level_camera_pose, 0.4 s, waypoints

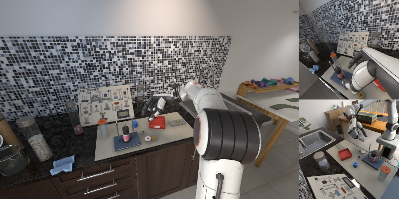R -15 417 601, -61 70 -38, -53 0 85, 28, tips 22 32 176, 22 101 178, 9 62 105, -14 57 94, -30 55 84. Camera 618, 0 46 89, 100 0 0
R496604400439570462447500585028t500500500i500500500m500500500r500500500l500500500

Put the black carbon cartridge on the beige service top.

R483598399444570455437500578029m500500499l500500499
